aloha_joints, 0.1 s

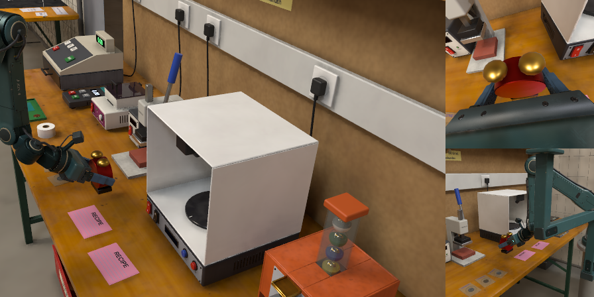R joints -37 52 138 50 -52 63, 441 140 85, 85 3 -53, 4 -100 0, 83. Camera 91 -960 798, 49 73 -48, 85 -52 8
[-0.638, 0.907, 2.412, 0.873, -0.900, 1.095, 0.75]

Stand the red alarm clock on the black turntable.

[-0.582, 0.801, 2.444, 0.769, -0.888, 0.952, 0.66]
